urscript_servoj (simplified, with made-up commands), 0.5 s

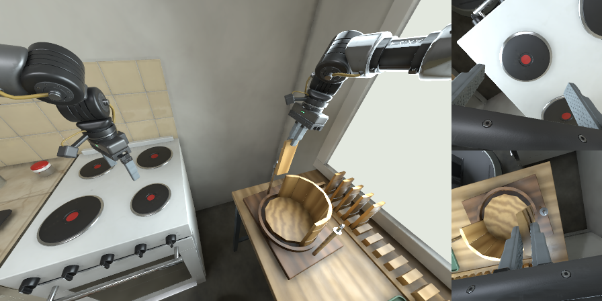R joints 128 16 -133 75 -58 55 -141, 601 -188 375, -10 24 -97, 93 37 0, 12. L joints 142 46 -133 119 -73 28 129, 443 363 342, 0 0 -100, 41 91 0, 110. Torso joints 754. Base. Camera 136 9 682, 78 7 -62, 9 -100 0
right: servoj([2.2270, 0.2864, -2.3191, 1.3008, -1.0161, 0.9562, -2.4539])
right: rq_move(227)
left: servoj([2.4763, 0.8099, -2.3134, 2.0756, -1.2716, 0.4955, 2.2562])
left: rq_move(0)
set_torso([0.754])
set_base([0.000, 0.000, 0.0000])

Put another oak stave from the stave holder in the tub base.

right: servoj([2.0340, 0.3076, -2.3099, 1.3769, -0.8885, 0.7558, -2.4809])
right: rq_move(255)
left: servoj([2.4768, 0.8125, -2.3145, 2.0754, -1.2718, 0.4950, 2.2538])
set_base([0.000, 0.000, 0.0003])
